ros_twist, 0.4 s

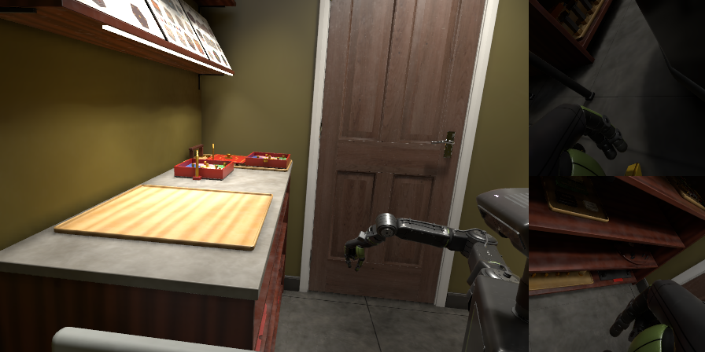R 426 -495 610, 0 -1 -100, 89 -45 0, 7, tips 15 31 124, 15 63 126, 6 43 74, -10 41 66, -21 39 60. L 134 352 84, 0 0 -100, -89 46 0, 30, tips 15 -24 124, 23 -69 125, 6 -70 125, -10 -40 66, -21 -39 60. Base. Camera 222 694 1196, 44 -87 -22, -89 -45 4

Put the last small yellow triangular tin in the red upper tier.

right_twist: {linear: {x: 0.000, y: 0.000, z: 0.000}, angular: {x: 0.00, y: 0.00, z: 0.00}}
right_gripper: {position: 0.006}
right_thumb: {thumb_x: 0.000, thumb_y: 0.000, thumb_z: 0.000}
right_index: {index_x: 0.000, index_y: 0.000, index_z: 0.000}
right_middle: {middle_x: 0.000, middle_y: 0.000, middle_z: 0.000}
right_ring: {ring_x: 0.000, ring_y: 0.000, ring_z: 0.000}
right_little: {little_x: 0.000, little_y: 0.000, little_z: 0.000}
left_twist: {linear: {x: 0.001, y: -0.003, z: -0.024}, angular: {x: 0.00, y: -0.01, z: -0.02}}
left_gripper: {position: 0.030}
left_thumb: {thumb_x: 0.000, thumb_y: 0.000, thumb_z: 0.000}
left_index: {index_x: 0.000, index_y: 0.000, index_z: 0.000}
left_middle: {middle_x: 0.000, middle_y: 0.000, middle_z: 0.000}
left_ring: {ring_x: 0.000, ring_y: 0.000, ring_z: 0.000}
left_little: {little_x: 0.000, little_y: 0.000, little_z: 0.000}
cmd_vel: {linear: {x: 0.000, y: 0.000}, angular: {z: 0.000}}
